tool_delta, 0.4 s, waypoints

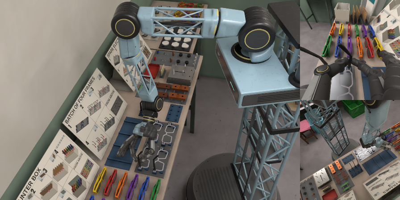R -140 1291 897, -27 58 -77, -95 -2 32, 3, tips 0 -14 175, 30 95 176, 0 12 178, -30 95 176. Camera 1390, -5 71 71, 100 7 0

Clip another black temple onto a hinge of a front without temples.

R495500502500500500497t500509497i500500500m500485493r500500500
